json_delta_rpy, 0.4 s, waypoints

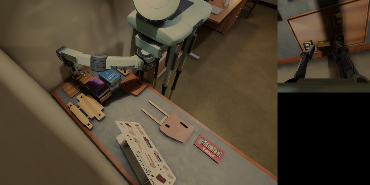R 604 -451 71, 0 0 -100, 98 -21 0, 54. Base. Camera 805 474 1004, -38 -37 -85, -67 74 -2

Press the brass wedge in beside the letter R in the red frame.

{"arm": {"position": {"x": -0.1, "y": -0.5, "z": -6.6}, "rotation": {"roll": 0.0, "pitch": 0.1, "yaw": 3.0}}, "base": {"forward": 0.0, "left": -0.3, "turn_left": 0.0}}
